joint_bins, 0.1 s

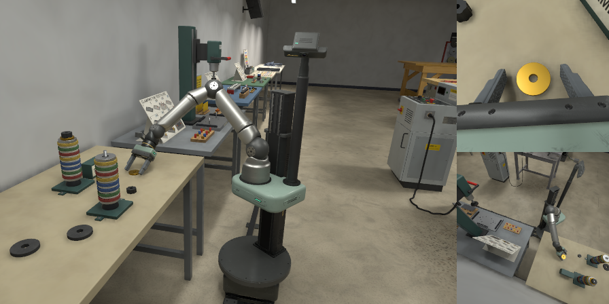R joints 81 42 50 106 29 23 91, 553 -305 17, 70 22 -68, 30 -95 0, 80. Torso joints 351. Base. Camera 1170 996 601, -65 -69 -33, -74 67 3

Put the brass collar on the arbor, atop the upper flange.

128 128 128 128 128 128 128 106 128 128 128 128
